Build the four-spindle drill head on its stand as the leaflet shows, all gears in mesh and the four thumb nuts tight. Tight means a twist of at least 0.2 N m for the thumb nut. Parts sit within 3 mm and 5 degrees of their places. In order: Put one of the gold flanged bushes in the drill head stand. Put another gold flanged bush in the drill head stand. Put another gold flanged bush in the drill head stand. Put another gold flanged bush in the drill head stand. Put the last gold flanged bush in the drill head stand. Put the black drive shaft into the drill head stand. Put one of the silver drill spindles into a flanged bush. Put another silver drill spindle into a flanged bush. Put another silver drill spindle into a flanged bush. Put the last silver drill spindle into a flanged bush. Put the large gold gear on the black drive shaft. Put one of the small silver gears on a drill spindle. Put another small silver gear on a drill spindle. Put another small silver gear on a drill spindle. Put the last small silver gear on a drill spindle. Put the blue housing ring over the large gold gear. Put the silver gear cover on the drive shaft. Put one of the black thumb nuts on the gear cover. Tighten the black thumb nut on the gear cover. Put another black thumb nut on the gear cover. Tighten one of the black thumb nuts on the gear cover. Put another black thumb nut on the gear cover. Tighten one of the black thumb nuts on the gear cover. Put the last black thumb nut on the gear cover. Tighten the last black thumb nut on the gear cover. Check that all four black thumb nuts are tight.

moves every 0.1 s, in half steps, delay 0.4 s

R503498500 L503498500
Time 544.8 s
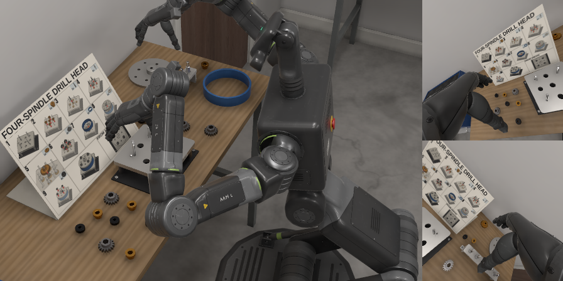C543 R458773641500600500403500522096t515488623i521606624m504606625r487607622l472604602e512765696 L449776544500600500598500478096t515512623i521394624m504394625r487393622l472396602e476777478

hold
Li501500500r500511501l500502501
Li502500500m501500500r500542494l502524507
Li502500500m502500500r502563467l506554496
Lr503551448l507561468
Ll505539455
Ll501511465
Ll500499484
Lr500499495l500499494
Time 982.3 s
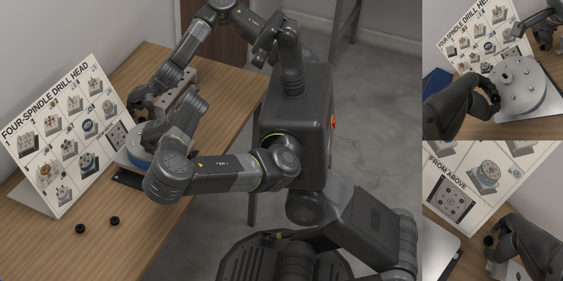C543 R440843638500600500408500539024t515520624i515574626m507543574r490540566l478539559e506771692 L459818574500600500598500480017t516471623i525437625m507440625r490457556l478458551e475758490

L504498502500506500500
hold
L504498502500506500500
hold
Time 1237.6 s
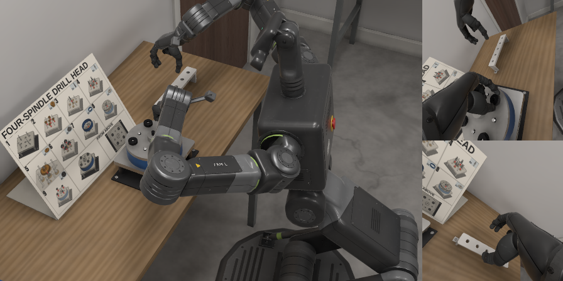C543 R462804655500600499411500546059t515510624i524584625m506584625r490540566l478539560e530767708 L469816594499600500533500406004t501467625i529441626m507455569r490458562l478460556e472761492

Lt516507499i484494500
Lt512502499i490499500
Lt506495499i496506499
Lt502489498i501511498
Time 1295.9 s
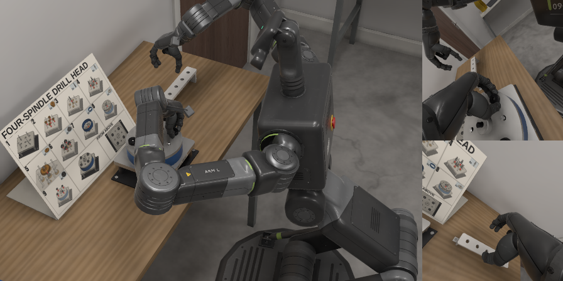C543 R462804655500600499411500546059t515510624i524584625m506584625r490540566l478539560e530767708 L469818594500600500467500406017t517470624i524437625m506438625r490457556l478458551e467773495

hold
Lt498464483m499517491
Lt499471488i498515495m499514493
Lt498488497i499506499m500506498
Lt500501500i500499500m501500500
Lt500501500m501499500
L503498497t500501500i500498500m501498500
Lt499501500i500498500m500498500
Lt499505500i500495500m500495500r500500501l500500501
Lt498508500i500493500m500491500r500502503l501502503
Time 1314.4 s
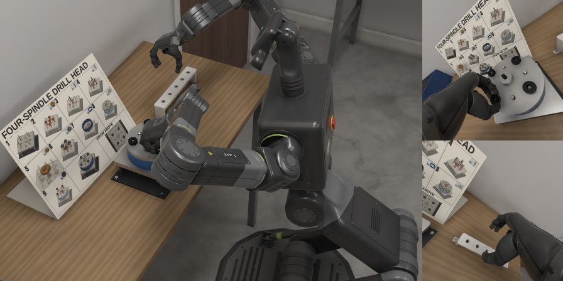C543 R462804655500600499411500546059t515510624i524584625m506584625r490540566l479539560e530767708 L460817574500600500597500478018t515470624i525438625m505438624r490459560l480460554e480748491

L500500500500514500500r499499499l500499499
L500500500500512500500e506504489
L500500500500512500500e506502489
L500500500500512500500t501463483m500515493r500499499l500499499
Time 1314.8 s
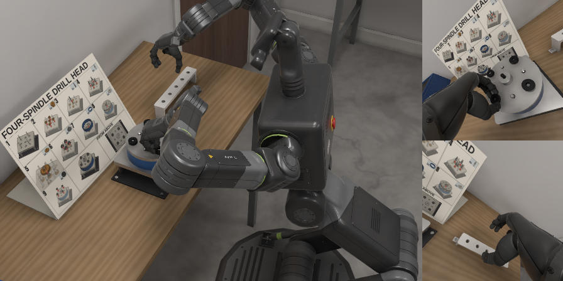C543 R462804655499600499411500546059t515510624i524584625m506584625r490540566l479539560e530767708 L460817574500600499596500471017t517470624i524437626m505438624r490459557l479460552e481749490

L500498500501512502500
L500498500501512502500
L501500502500514500500
L501500502500514500500t499463483i497522491
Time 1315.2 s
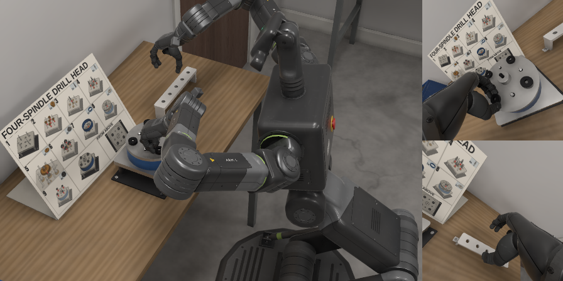C543 R462804655499600499411500546059t515510624i524584625m506584625r490540566l479539560e530768708 L460817574500600499593500463017t518470624i524437626m505439624r490458557l479459551e482751487

L500500500500514500500
L501500502500512500500
L501500502500508500500
L500500500500506500500
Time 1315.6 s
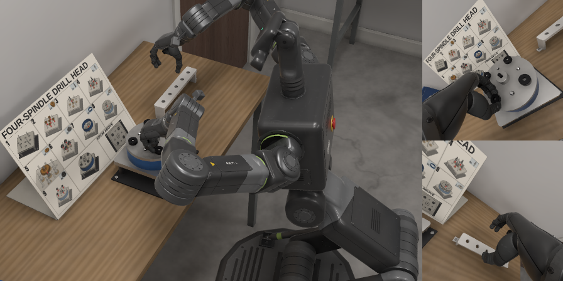C543 R462804655500600499411500546059t515510624i524584625m506584625r490540566l479539560e530767708 L460817574499600500589500455017t518470624i524437626m506439624r490457556l478458551e482752485

Li494519492
L500500500500504500500
L500500500500506500500
hold
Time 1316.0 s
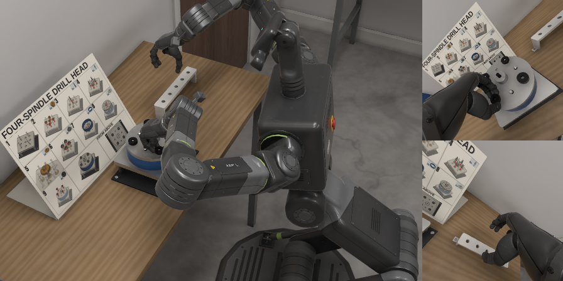C543 R462804655500600499411500546059t515510624i524584625m506584625r490540566l479539560e530767708 L460817574499600500586500449017t518470624i527439625m505439624r490457556l478458551e483754483

L502500499500504500500t498463483
L502500499500506500500
hold
L502500499500504500500
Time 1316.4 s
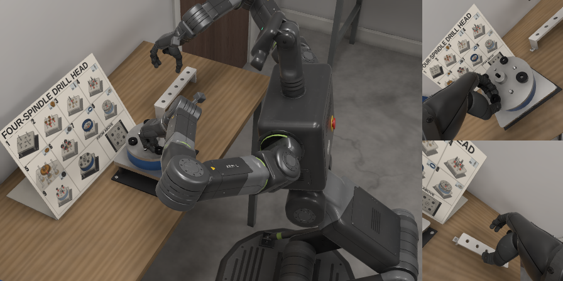C543 R462804655499600499411500546059t515510624i524584625m506584625r490540566l479539560e530767708 L460817574499600500584500446017t518470624i525438625m505439624r490457556l478458551e483754482

L502500499500506500500t497464483i496521492
hold
hold
hold
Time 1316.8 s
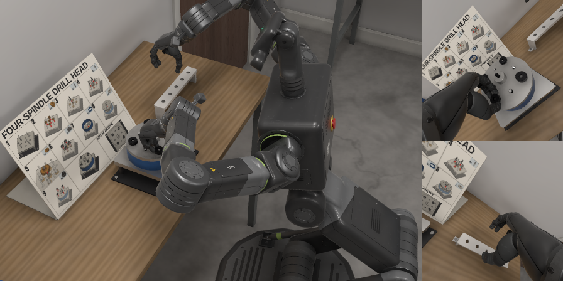C543 R462804655500600499411500546059t515510624i524584625m506584625r490540566l479539560e530767708 L460817574500600500583500444017t518470624i525438625m505439624r490457556l478458551e483755482

hold
Lt496464483
hold
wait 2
Lt496479492i496511496m500509496
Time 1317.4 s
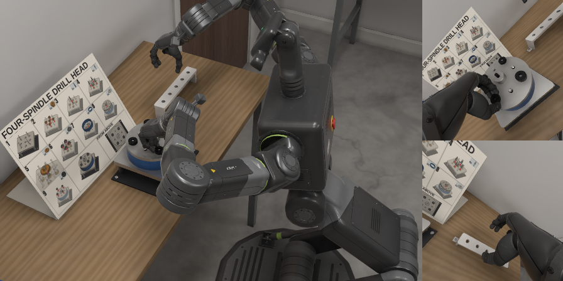C543 R462804655500600499411500546059t515510624i524584625m506584625r490540566l479539560e530767708 L460817574500600500582500443017t518470624i526438626m505439624r490457556l478458551e483756481

Lt500498500i500501500m500501500
Lt500501500i500499500m500499500
Lt500501500i501499500m500498500
L503500500t499501500i500498500m500498500
Lt499502500i500498500m500497500
Lt498507499i500491499m501491500r500502502l500501501
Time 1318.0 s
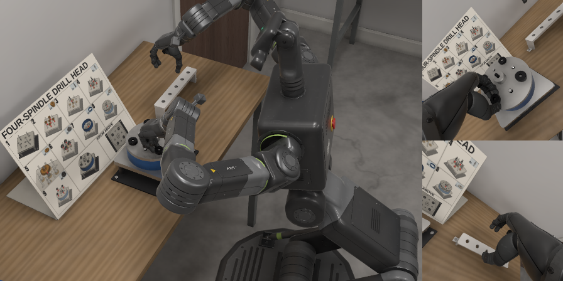C543 R462804655500600499411500546059t515510624i524584625m506584625r490540566l479539560e530767708 L460817574499600500582500443019t518472624i526437626m505438625r490457556l478458551e483756481

Lt498507499i498492499m501489500r500502506l501502505
Lt498504500m501494501r500500505l500501504
Lr500501503l500501503
Li499500500r500500502l500500502
Lr500500502
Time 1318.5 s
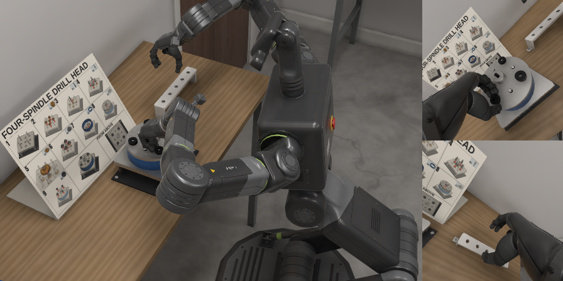C543 R462804655500600499411500546059t515510624i524584625m506584625r490540566l479539560e530767708 L460817574500600500582500442027t517475624i526433626m505433625r490458556l478458551e483756481

Lr500500502l500500502
Lr500500502
Lr500500502l500500502
L502498499500498500500r500501503l501501502
L502498499500494500500
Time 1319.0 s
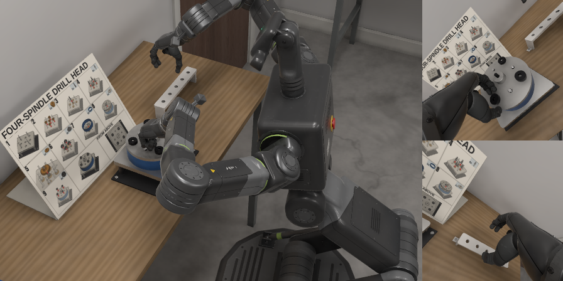C543 R462804655500600499411500546059t515510624i524584625m506584625r490540566l479539560e530767708 L460817574500600500582500442037t515479624i524428625m506427626r490459563l478460556e483756481

L502498499501488502500
L501498502501482502500
L501498502500476500500
L500498500500472500500e494474529
L502498499500468500500e495472534
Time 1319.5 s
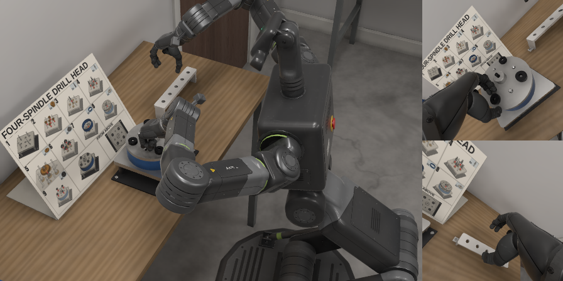C543 R462804655500600499411500546059t515510624i524584625m506584625r490540566l479539560e530767708 L460817574500600500583500445037t515479624i524428625m506427626r490460566l479461559e483755482

L502498499500466500500e493474535
L503500500500466500500t500499500e492480536
L502498499500466500500
L502500499500466500500
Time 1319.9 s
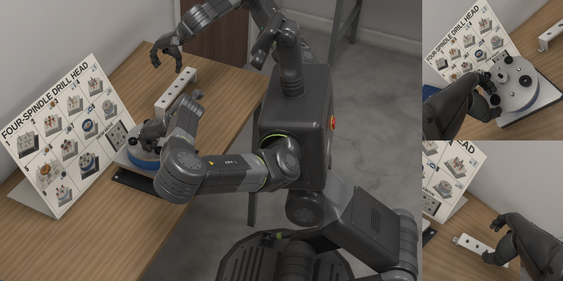C543 R462804655500600499411500546059t515510624i524584625m506584625r490540566l479539560e530767708 L459817574499600500592501461037t515479624i524428625m506427626r490460566l479461559e482752486

L502498499498466501500
L502500499500468500500
L502498499500472500500
L502498499500478500500
